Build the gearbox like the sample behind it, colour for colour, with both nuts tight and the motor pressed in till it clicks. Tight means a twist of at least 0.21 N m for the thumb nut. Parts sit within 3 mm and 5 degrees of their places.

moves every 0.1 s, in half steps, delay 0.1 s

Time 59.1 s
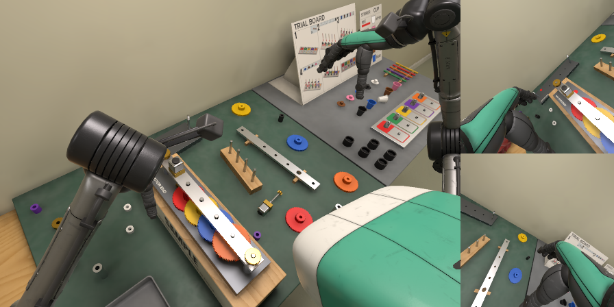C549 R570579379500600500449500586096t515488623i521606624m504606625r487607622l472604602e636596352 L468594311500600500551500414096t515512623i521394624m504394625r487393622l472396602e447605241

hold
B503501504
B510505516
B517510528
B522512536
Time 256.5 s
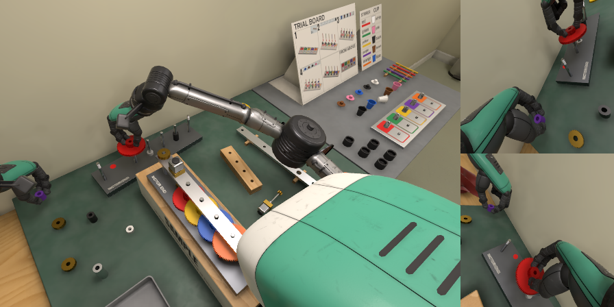C549 R443629368500600500407500536016t515530625i524562626m507561625r490543556l478542550e547603351 L397641332500600500504500400011t515467625i524442626m506441626r490459559l479460553e435620239

L522498505500524500500
L523498506500524500500
L522500508500522500500
L522500505498522499500
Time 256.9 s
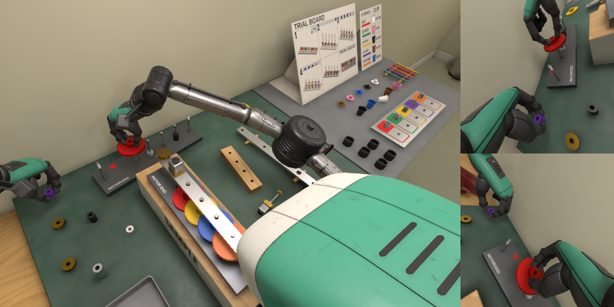C549 R443629368500600500407500536016t515530625i524562626m507561625r490543556l478542550e547603351 L402641333500600500486500401011t515467625i524442626m506441626r490459559l479460553e435621242

L522498505498524499500
L522496508500524500500
L520496507500522500500
L520498507501520498500
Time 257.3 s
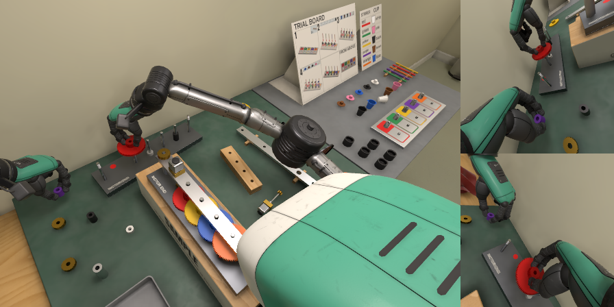C549 R443629368500600500407500536016t515530625i524562626m507561625r490543556l478542550e547603351 L407640335500600500468500405011t515467625i524442626m506441626r490459559l479460553e436620246

L519498505500518500500
L515498504500516500500
L513498503500514500500
L510500503500510500500e501492506
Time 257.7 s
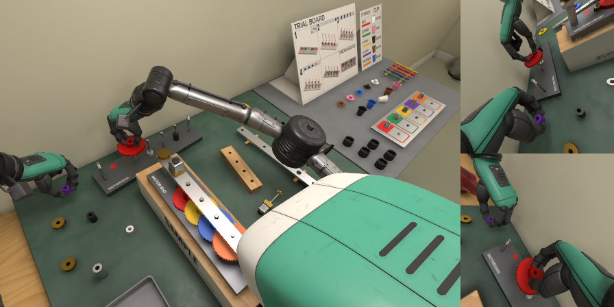C549 R443629368500600500407500536016t515530625i524562626m507561625r490543556l478542550e547603351 L410640336500600500456500410011t515467625i524442626m506441626r490459559l479460553e437620249

L506500502500508500500
L503498500
L503498500500502500500
hold
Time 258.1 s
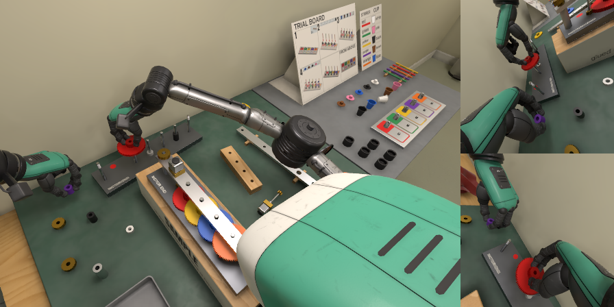C549 R443629368500600500407500536016t515530625i524562626m507561625r490543556l478542550e547603351 L411640336500600500451500413011t515467625i524442626m506441626r490459559l479460553e437619250

Rt500510497i500494498
hold
hold
Re503492500
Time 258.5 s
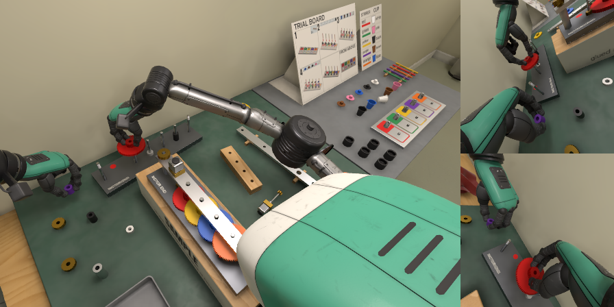C549 R443629368500600500407500536016t514531625i525562625m507561625r490543556l478542550e547603351 L411640336500600500451500413011t515467625i524442626m506441626r490459559l479460553e437619250

R501500498
R500500497502502501500
R498504499
hold
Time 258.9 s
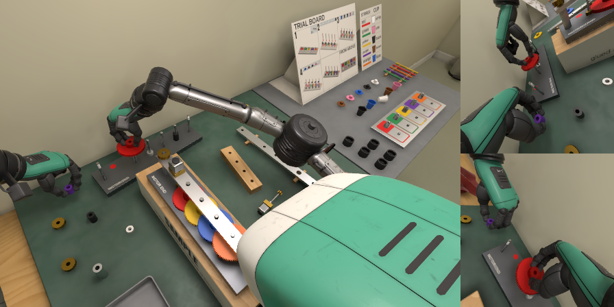C549 R443629368500600501407499536016t514531624i525562625m507561625r490543556l478542550e547603351 L412640336500600500451500413011t515467625i524442626m506441626r490459559l479460553e437619250

R500502500
hold
Rt502510498
hold
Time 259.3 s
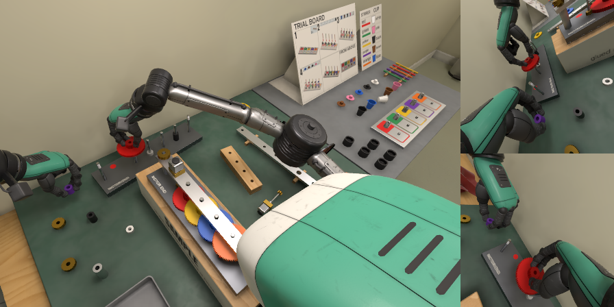C549 R443630368500600501407500537016t514531624i525562625m507561625r490543556l478542550e547603351 L412640336500600500451500413011t515467625i524442626m506441626r490459559l479460553e437619250

hold
R501500498
hold
R501502498
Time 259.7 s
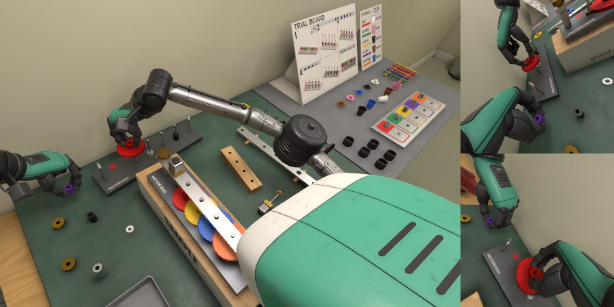C549 R443630368500600501407499537016t514531625i525562625m507561625r490543556l478542550e547603351 L412640336500600500451500413011t515467625i524442626m506441626r490459559l479460553e437619250

R501506498
R501506498
R501508498
R500510500
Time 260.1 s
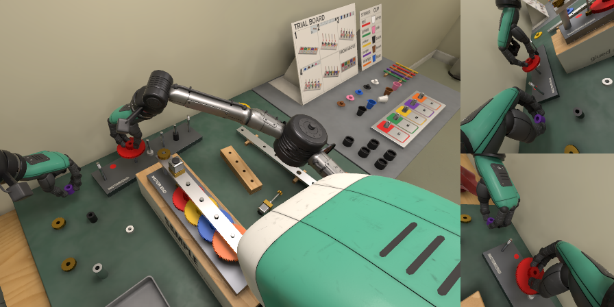C549 R443630368499600501407499537016t515531625i525562625m507561625r490543556l478542550e548603352 L412640336500600500451500413011t515467625i524442626m506441626r490459559l479460553e437619250

hold
R500512500
hold
hold
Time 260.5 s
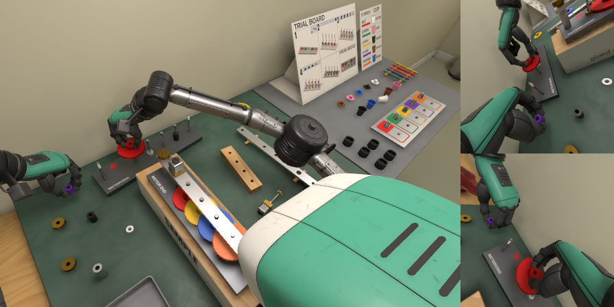C549 R443630368499600501407499536016t515531625i525562625m507561625r490543556l478542550e548603352 L412640336500600500451500413011t515467625i524442626m506441626r490459559l479460553e437619250

R500508503
R500506503
R499504502
R500502500
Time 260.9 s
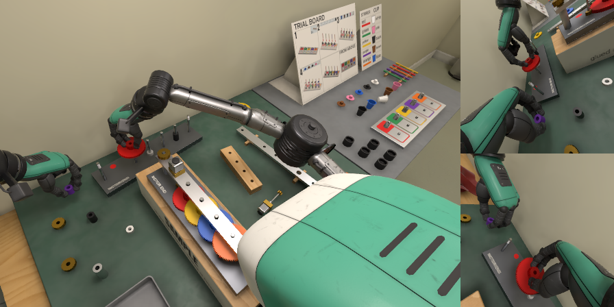C549 R443630368499600501407499537016t515531625i525562625m507561625r490543556l478542550e548603352 L412640336500600500451500413011t515467625i524442626m506441626r490459559l479460553e437619250

R500502500 Lt502493498
hold
Rt502510497
R500504503
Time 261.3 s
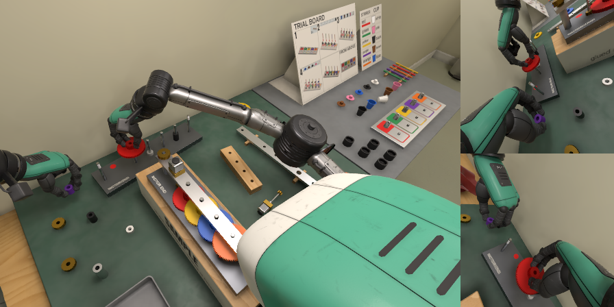C549 R443630368500600501407499537016t515531625i525562625m507561625r490543556l478542550e547603351 L412640336500600500451500413011t516467625i524441626m506441626r490459559l479460553e437619250

hold
R500504500
hold
hold
hold
